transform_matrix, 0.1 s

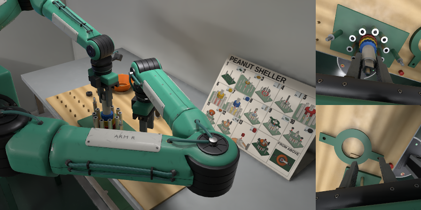R 473 -256 140, 0 0 -100, -93 -36 0, 45. L 487 -34 147, 0 0 -100, 1 -100 0, 30. Camera -71 -777 723, 63 55 -54, 66 -75 1
right matrix: 0.363 -0.932 0.001 0.473 -0.932 -0.363 -0.004 -0.256 0.005 0.000 -1.000 0.140; gripper: 0.045
left matrix: 1.000 0.005 0.000 0.487 0.005 -1.000 -0.002 -0.034 0.000 0.002 -1.000 0.147; gripper: 0.030

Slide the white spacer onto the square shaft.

right matrix: 0.363 -0.932 0.001 0.473 -0.932 -0.363 -0.005 -0.256 0.005 0.000 -1.000 0.141
left matrix: 1.000 0.006 0.000 0.488 0.006 -1.000 -0.002 -0.034 0.000 0.002 -1.000 0.145; gripper: 0.025
